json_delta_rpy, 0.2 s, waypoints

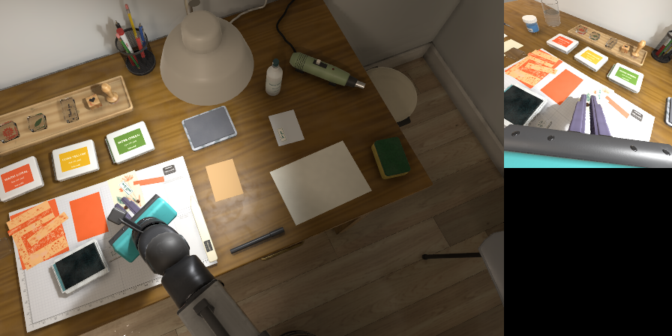R 377 712 57, 23 69 -69, 95 -32 0, 9. Camera 295 370 900, 31 12 -94, 38 -92 1

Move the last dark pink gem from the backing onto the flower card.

{"arm": {"position": {"x": 1.9, "y": 3.0, "z": -2.1}, "rotation": {"roll": 0.1, "pitch": 0.0, "yaw": -0.1}, "grip": 0.05}}
